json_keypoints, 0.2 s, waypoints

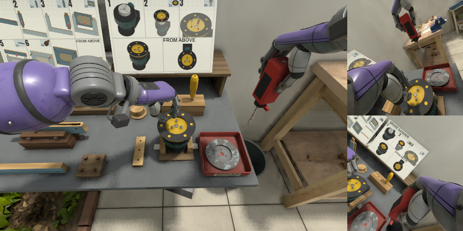R 430 -226 335, 0 0 -100, 98 21 0, 35, tips 14 21 124, 21 71 125, 4 72 125, -12 65 122. L 425 15 216, 8 -19 -98, -57 80 -20, 11, tips 15 -34 124, 24 -59 125, 6 -59 125, -10 -41 66. Base. Head 0 50. Camera 140 0 561, 64 0 -77, 0 -100 0
{"right": {"points": [430.3, -225.9, 454.9, 403.1, -232.1, 335.0, 457.4, -220.7, 334.9], "thumb": [13.7, 21.2, 124.4], "index": [21.2, 71.3, 125.2], "middle": [3.8, 72.0, 125.3], "ring": [-12.5, 65.1, 121.7]}, "left": {"points": [415.4, 37.9, 333.2, 416.7, 27.2, 212.7, 434.1, 2.7, 219.0], "thumb": [15.2, -33.7, 124.2], "index": [23.9, -59.3, 125.4], "middle": [6.4, -59.2, 125.3], "ring": [-9.7, -40.5, 66.3]}, "base": [0.0, 0.0, 0.000], "head": [0.001, 0.880]}

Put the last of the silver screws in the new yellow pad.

{"right": {"points": [437.9, -178.0, 467.1, 417.8, -181.0, 347.1, 457.7, -173.9, 347.1], "thumb": [18.8, 63.2, 108.3], "index": [20.3, 46.1, 117.0], "middle": [4.6, 55.8, 119.5], "ring": [-12.3, 64.7, 121.6]}, "left": {"points": [411.3, 77.4, 333.7, 415.0, 54.9, 214.9, 429.0, 29.3, 224.1], "thumb": [14.9, -34.0, 124.3], "index": [23.9, -58.9, 125.4], "middle": [6.4, -59.3, 125.3], "ring": [-9.7, -40.5, 66.0]}}
